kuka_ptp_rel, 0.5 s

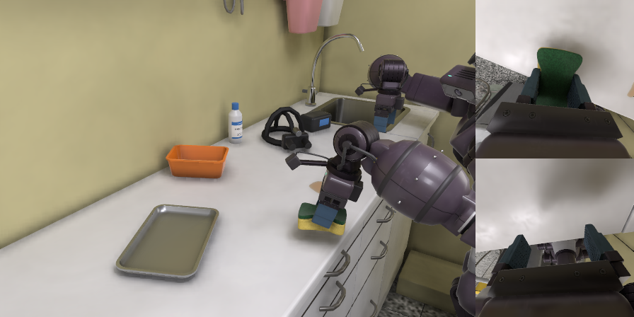R joints 139 49 -59 125 -74 105 -70, 560 1 948, 0 0 -100, 0 -100 0, 94. L joints -14 72 85 116 89 -96 23, 516 613 924, 26 8 -96, 29 -96 0, 48. Torso joints 5. Camera 260 1326 1358, 51 -77 -39, -83 -55 0

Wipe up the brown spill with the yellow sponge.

R: PTP_REL {A1 -0.02, A2 0.07, A3 0.03, A4 0.05, A5 0.01, A6 -0.01, A7 -0.01}
L: PTP_REL {A1 0.01, A2 0.03, A3 0.02, A4 0.05, A5 0.00, A6 -0.03, A7 0.06}
L: GRIP(45.8)
